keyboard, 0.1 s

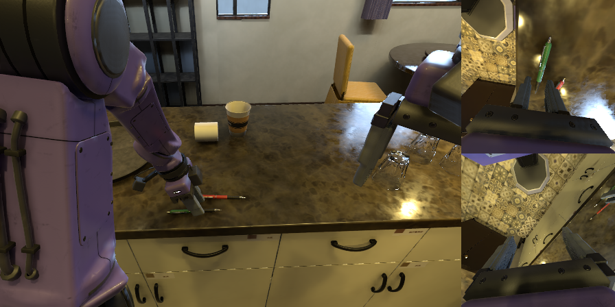R 183 183 162, 0 100 0, -74 0 68, 94. L -84 501 414, 31 95 2, -6 0 100, 30. Camera 532, 0 63 78, 100 0 0

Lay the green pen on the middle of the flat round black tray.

L> a1 f1 s1
